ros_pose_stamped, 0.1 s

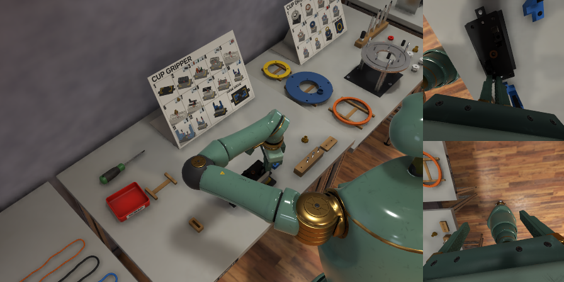R 330 -360 233, -1 0 -100, -77 -64 0, 110. L 409 209 98, 0 0 -100, 100 -4 0, 8. Base. Camera -325 598 1184, 62 -17 -76, -26 -97 0
right_pose: {position: {x: 0.3299, y: -0.3600, z: 0.2325}, orientation: {x: 0.907, y: -0.422, z: -0.003, w: 0.000}}
right_gripper: {position: 0.1100}
left_pose: {position: {x: 0.4086, y: 0.2092, z: 0.0985}, orientation: {x: 0.722, y: 0.692, z: 0.001, w: 0.001}}
left_gripper: {position: 0.0080}
base: {forward: 0.0000, left: 0.0000, turn_left: 0.000}

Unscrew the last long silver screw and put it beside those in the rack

right_pose: {position: {x: 0.3299, y: -0.3597, z: 0.2327}, orientation: {x: 0.907, y: -0.422, z: -0.003, w: 0.000}}
left_pose: {position: {x: 0.4082, y: 0.2093, z: 0.0970}, orientation: {x: 0.860, y: 0.511, z: 0.000, w: 0.002}}
left_gripper: {position: 0.0230}
base: {forward: 0.0000, left: 0.0002, turn_left: 0.000}
